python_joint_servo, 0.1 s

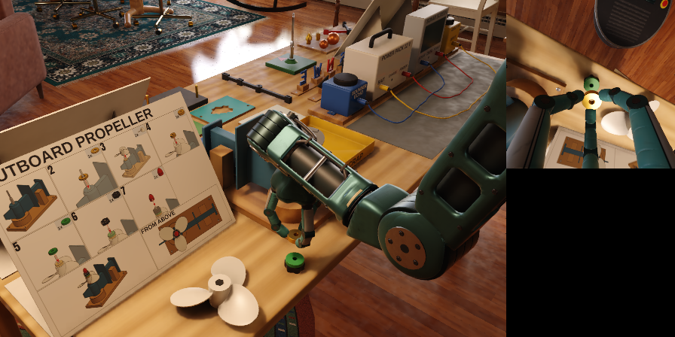R joints 17 11 89 -40 -95 -101, 414 -178 87, 0 0 -100, 21 98 0, 26, tips 0 -21 152, 20 12 152, -18 10 152. Torso joints 798. Base. Camera 125 440 674, 44 -71 -55, -85 -53 0
arm.servo_j([0.305, 0.199, 1.553, -0.694, -1.651, -1.761])
arm.gripper.move(0.026)
arm.move_thumb(0.000, -0.021, 0.152)
arm.move_index(0.020, 0.012, 0.152)
arm.move_middle(-0.018, 0.010, 0.152)
torso.move(0.798)
base.move(0.000, 0.000, 0.000)

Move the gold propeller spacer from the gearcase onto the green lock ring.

arm.servo_j([0.303, 0.196, 1.523, -0.693, -1.627, -1.738])
arm.gripper.move(0.011)
arm.move_thumb(0.000, -0.016, 0.150)
arm.move_index(0.014, 0.007, 0.149)
arm.move_middle(-0.013, 0.008, 0.151)
